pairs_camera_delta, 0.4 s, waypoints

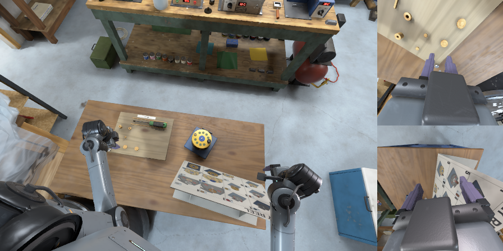R 330 233 675, 0 38 93, 5 93 -38, 94. L -377 95 861, 1 38 93, 33 87 -36, 30. Base. Camera 912, 0 -38 -93

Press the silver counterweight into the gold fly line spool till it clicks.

R: position x=+0 y=+0 z=+0 | L: position x=-54 y=+25 z=+14 rotation rx=+0.0 ry=-2.0 rz=-4.7
